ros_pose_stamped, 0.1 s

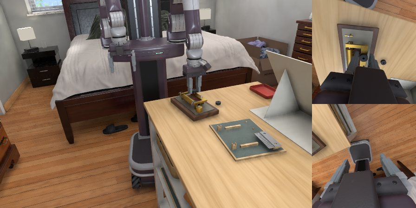R 336 -113 184, 0 0 -100, 0 -100 0, 94. L 412 213 79, 0 0 -100, -27 96 0, 32. Base. Camera 1370 23 505, -89 0 -45, 4 100 -7
right_pose: {position: {x: 0.3361, y: -0.1134, z: 0.1841}, orientation: {x: 1.000, y: 0.000, z: -0.001, w: 0.000}}
right_gripper: {position: 0.0940}
left_pose: {position: {x: 0.4122, y: 0.2133, z: 0.0789}, orientation: {x: -0.135, y: 0.991, z: -0.001, w: 0.002}}
left_gripper: {position: 0.0317}
base: {forward: 0.0000, left: 0.0000, turn_left: 0.000}

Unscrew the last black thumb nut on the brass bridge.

right_pose: {position: {x: 0.3362, y: -0.1131, z: 0.1841}, orientation: {x: 1.000, y: 0.000, z: -0.001, w: 0.000}}
left_pose: {position: {x: 0.4125, y: 0.2127, z: 0.0790}, orientation: {x: -0.135, y: 0.991, z: -0.001, w: 0.001}}
left_gripper: {position: 0.0117}
base: {forward: 0.0000, left: 0.0002, turn_left: 0.000}
